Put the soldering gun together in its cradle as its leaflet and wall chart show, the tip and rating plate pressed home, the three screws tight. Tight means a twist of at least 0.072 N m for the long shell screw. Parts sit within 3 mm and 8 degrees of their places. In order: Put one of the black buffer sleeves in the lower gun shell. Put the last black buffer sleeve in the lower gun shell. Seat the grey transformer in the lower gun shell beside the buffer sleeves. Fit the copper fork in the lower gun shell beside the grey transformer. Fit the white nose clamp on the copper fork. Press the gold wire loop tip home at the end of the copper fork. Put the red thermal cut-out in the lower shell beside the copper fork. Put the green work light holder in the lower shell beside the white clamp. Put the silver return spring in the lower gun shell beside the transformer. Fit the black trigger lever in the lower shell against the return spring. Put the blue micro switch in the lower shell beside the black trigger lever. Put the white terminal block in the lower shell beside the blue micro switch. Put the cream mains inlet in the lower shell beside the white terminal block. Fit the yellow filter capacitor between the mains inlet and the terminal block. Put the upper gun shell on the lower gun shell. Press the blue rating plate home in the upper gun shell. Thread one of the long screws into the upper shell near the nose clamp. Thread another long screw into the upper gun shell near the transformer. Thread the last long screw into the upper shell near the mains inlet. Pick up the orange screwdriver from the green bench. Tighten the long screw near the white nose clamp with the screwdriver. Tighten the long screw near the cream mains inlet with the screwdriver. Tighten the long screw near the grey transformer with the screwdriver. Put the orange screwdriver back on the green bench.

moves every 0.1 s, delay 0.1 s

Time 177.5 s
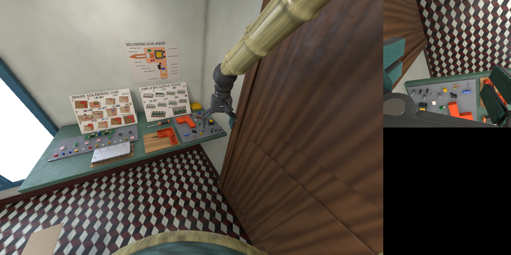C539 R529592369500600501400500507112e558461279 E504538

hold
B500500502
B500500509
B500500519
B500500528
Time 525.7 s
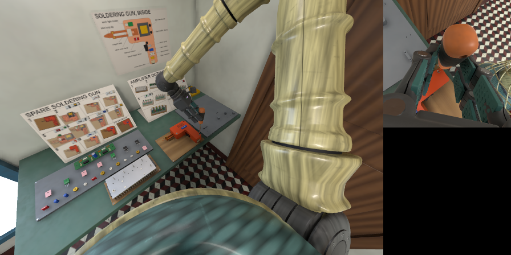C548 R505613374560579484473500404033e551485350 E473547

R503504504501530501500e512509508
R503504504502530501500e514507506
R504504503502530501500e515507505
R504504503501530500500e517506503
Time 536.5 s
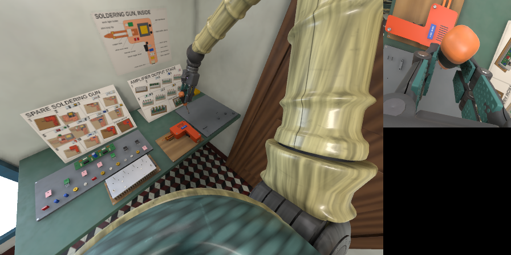C548 R489608407482597483422496562032e551476339 E473547

R495502503512465495500e492500500
R494502502512465497500
R492504502512465498500
R491505502513465500500
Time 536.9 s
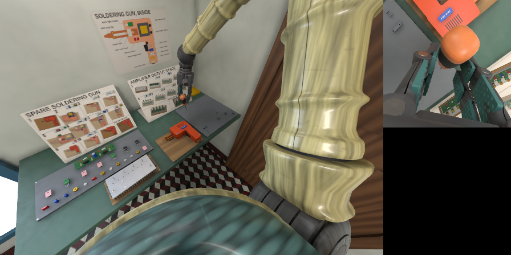C548 R486609409493600495401494512032e549476339 E473547

R491505502512466502500
R490504501512466503500e519505505
R489505502512465504500
R488507502511465505500
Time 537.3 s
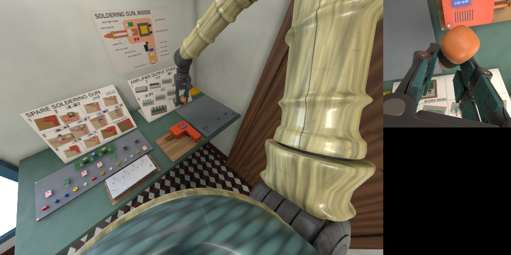C548 R482612410488599510409493458032e556478341 E473547

R488507501510465507500
R488507501508465508500
R488508502508465509500
R486509504507466510500e554550528
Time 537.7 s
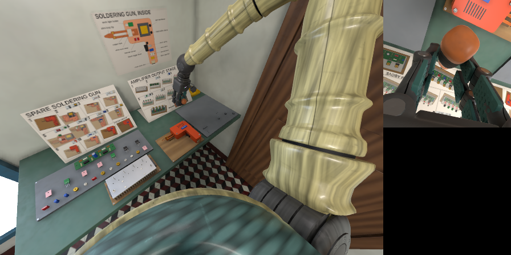C548 R476615410471595512445494417032e572489349 E473547

R485510503505466511500e555562531
R485510504504465512500
R485510505503466513500
R485510507501468513500e521560525
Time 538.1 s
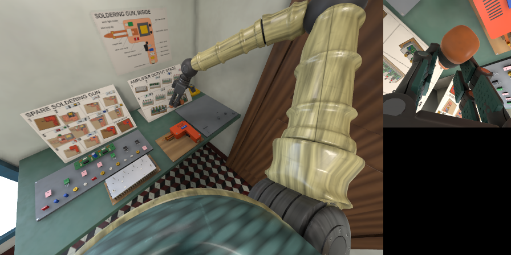C548 R469619412453588499495496400032e592516362 E473547

R485511507500470512500e503544521
R483512506499470512500e489536521
R482514507498469512500e478533522
R482523508496470512500e465529523
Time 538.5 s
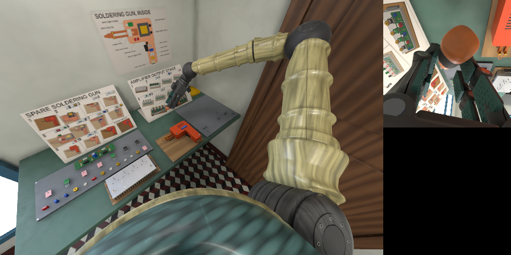C548 R463625416445579473542498409032e588533372 E473547

R483537508495472511500e453529524
R487545505497480507500e459529520
R493548502499491503500e475529514
R498541499500498501500e488525509
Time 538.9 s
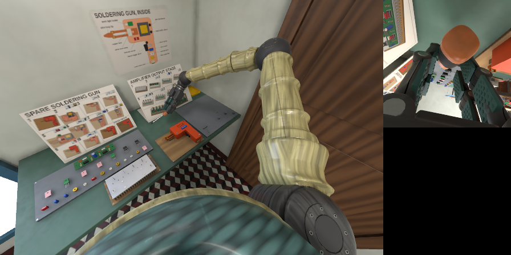C548 R458643418448571453567499426032e572546380 E473547

R500532499500500501500e494517505
R500522500e496511503
R500515499
R500508499
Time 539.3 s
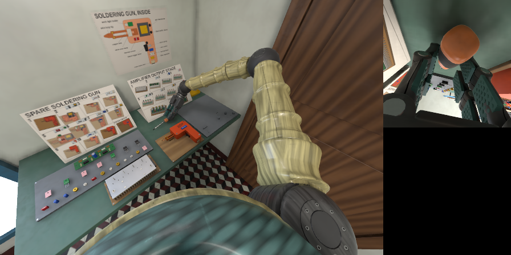C548 R457654418447570452567500426032e569552382 E473547

hold
hold
hold
hold
R500500499501500499514
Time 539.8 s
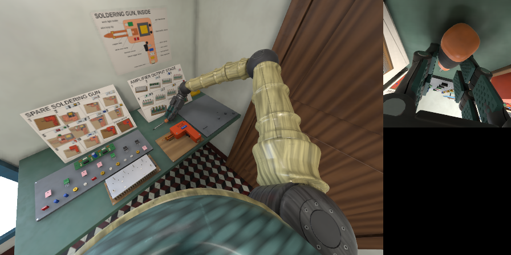C548 R457655418447571452567500426032e569553382 E473547

hold
R499500499500500500500
hold
R501498501
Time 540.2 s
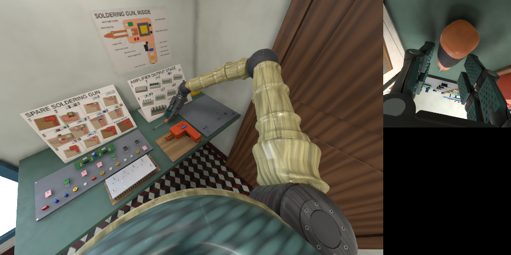C548 R457655418448571453567500426046e569553382 E473547

R505492505
R511483510500500500534
R516472514501500499500
R517463515503500497500
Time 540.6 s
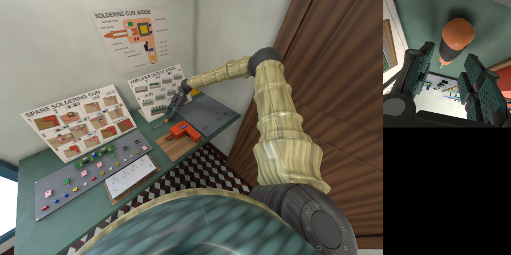C548 R462648422448571453567500426046e572549381 E473547

R510456509505500494500
R502453502507500492500
R499457499507499492500
R498465499506499493500
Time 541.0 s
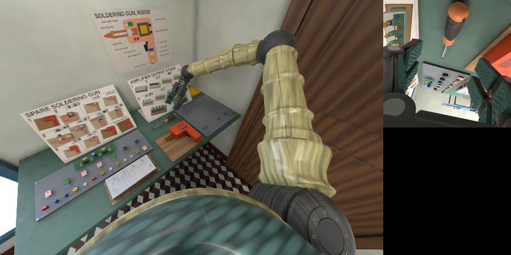C548 R465629425455580460567501426080e573533376 E473547

R498477499504500494500
R499486499502500496500
R499493499
hold
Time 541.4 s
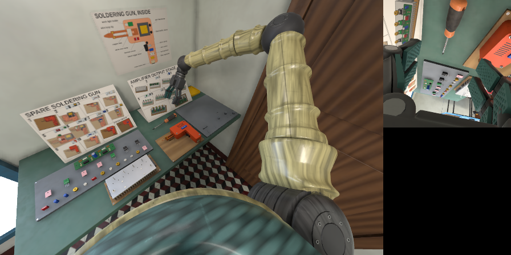C548 R464622424460584463567500426080e571526374 E473547

hold
hold
hold
R500499499501500500500
R499499499
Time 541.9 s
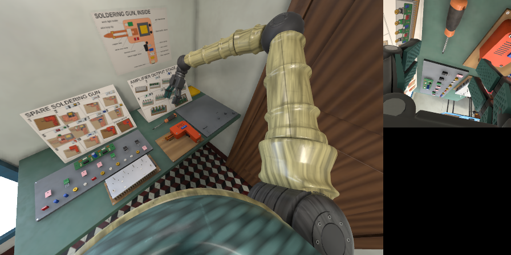C548 R464622424460584463567500426080e571525374 E473547

hold
hold
hold
hold
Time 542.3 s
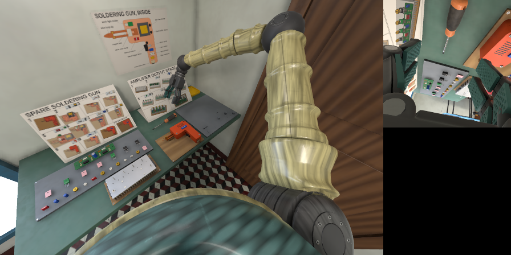C548 R464622424460584464567500426080e571525373 E473547

hold
hold
hold
hold
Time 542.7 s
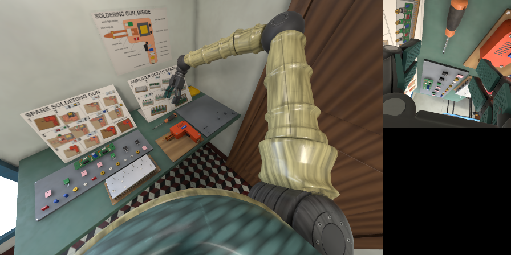C548 R464622424460584464567500426080e571525373 E473547

hold
hold
hold
hold
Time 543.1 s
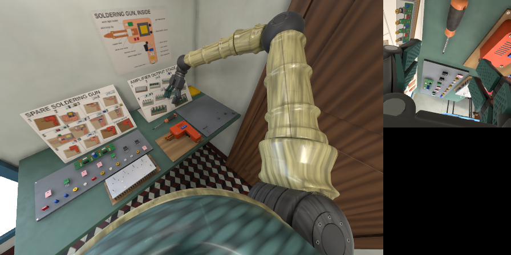C548 R464622424460584464567500426080e571525373 E473547

done
